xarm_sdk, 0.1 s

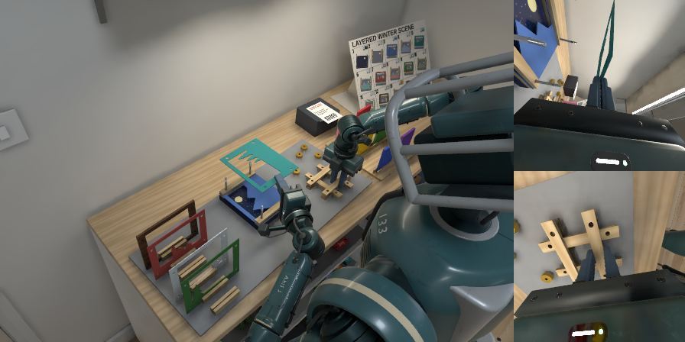R 389 -304 837, 0 0 -100, -100 3 0, 17. L 443 -72 971, 86 -51 1, -1 1 100, 1. Base. Camera 9 515 1694, 48 -55 -69, -73 -68 3
right.set_servo_cartesian([388.5, -303.6, 836.9, -180.0, 0.0, -91.5])
right.set_gripper_position(132)
left.set_servo_cartesian([443.0, -71.8, 971.1, 89.3, 0.1, 59.3])
left.set_gripper_position(6)
base.move(0.0, 0.0, 0.0)

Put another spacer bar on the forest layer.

right.set_servo_cartesian([388.4, -303.7, 836.8, -180.0, 0.0, -91.6])
right.set_gripper_position(95)
left.set_servo_cartesian([445.2, -69.4, 937.2, 89.7, -0.2, 58.8])
left.set_gripper_position(3)
